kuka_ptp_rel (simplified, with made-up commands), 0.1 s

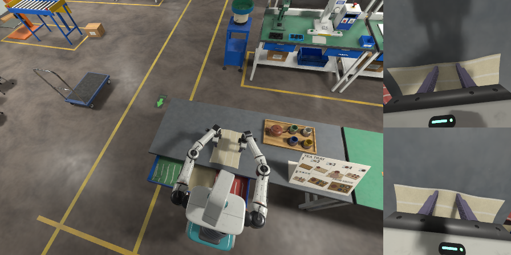R joints 88 8 -96 38 -84 84 -60, 630 -126 814, 0 5 -100, -100 1 0, 57. L joints 90 1 -104 30 -75 82 -63, 632 93 814, 0 -5 -100, 100 -1 0, 56. Torso joints 283. Base. Camera -78 20 2284, 48 20 -85, 26 -96 -8

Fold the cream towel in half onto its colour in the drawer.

R: PTP_REL {A1 0.05, A2 0.10, A3 -0.02, A4 0.25, A5 -0.04, A6 -0.05, A7 0.14}
L: PTP_REL {A1 0.05, A2 0.00, A3 -0.03, A4 0.12, A5 -0.06, A6 -0.10, A7 0.14}
